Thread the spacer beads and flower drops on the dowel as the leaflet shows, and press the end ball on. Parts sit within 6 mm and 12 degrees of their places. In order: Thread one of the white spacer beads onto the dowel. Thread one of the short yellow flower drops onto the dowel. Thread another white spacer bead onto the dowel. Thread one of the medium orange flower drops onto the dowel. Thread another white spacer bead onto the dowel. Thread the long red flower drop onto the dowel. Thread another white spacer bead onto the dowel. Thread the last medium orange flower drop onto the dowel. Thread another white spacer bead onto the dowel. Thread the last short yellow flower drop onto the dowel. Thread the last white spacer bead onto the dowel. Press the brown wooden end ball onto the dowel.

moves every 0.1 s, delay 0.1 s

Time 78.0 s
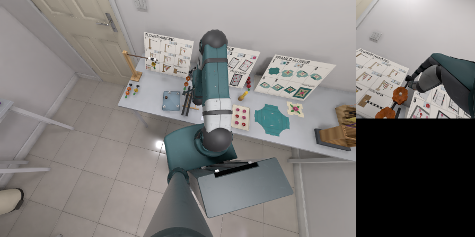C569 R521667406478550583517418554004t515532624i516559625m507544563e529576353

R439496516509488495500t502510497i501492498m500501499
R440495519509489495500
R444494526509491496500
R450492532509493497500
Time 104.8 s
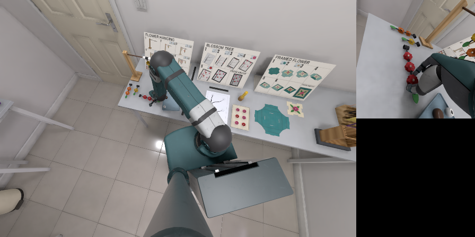C569 R450720380493600501445495584021t514522624i515571625m506544563e488584339

Rt500497500i500504500m500500506
Rt501499500i500501500m500500506
Rm500500506
Rm500500505
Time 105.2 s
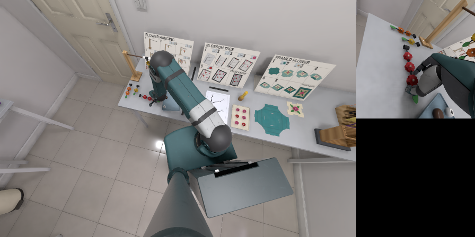C569 R450720380493600501445495584025t515519624i515575625m506544569e488584339

R501499500m500500504
R501495500
R500490500
R499482500
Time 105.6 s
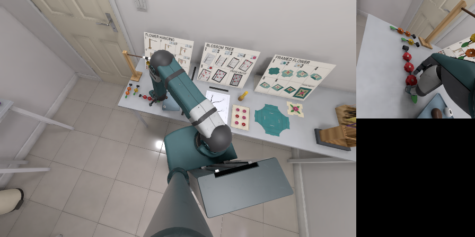C569 R451718380493600501445495584025t515519624i515575625m506544574e488582338

R496475501500500501500
R481479505498501502500
R466489508496502503500
R458497511495502503500
